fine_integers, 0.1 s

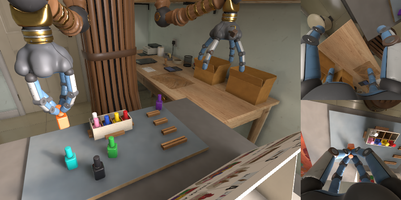R 530 -479 185, 0 0 -100, 73 69 0, 11, tips 0 -15 179, 15 0 179, 0 16 178, -16 0 179. L 599 221 218, 0 -1 -100, 0 -100 1, 195, tips 0 110 179, 110 0 179, 0 -110 179, -110 0 179. Camera 1020 -528 445, -68 54 -49, 61 79 2
53016,-47859,18522,12434,28793,-28,1063,0,-1465,17884,1460,-9,17920,2,1558,17847,-1554,31,17896,59881,22125,21774,31363,-16,44,19540,0,10976,17882,10984,0,17878,-1,-10985,17878,-10984,2,17878

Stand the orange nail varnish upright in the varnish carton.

52312,-44847,18525,12939,28583,-26,0,0,-491,17354,-68,-28,17038,10,127,17012,-78,8,17069,59887,22145,21761,31357,-16,50,19540,0,10976,17882,10984,0,17878,-1,-10985,17878,-10984,2,17878
